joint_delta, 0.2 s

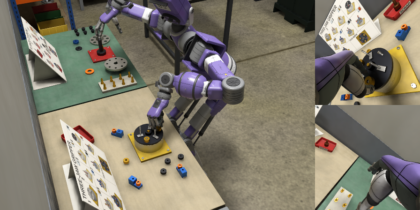R joints 132 48 -52 125 -94 114 -109, 422 -156 331, 0 0 -100, 100 0 0, 96, tips 15 -12 123, 21 106 124, 4 106 125, -13 107 122. L joints 149 89 -123 142 47 -88 70, 395 357 92, -8 24 -97, -95 -33 0, 10, tips 16 -29 124, 15 -65 125, 7 -44 67, -10 -41 59. Torso joints 362. Base. Camera 888 1447 1211, -32 -70 -64, -90 43 -2

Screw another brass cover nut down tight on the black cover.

R501500501498500501498500 L417630610489570712132490t501480493i503521493m500500498r500499498 T499 B500500500
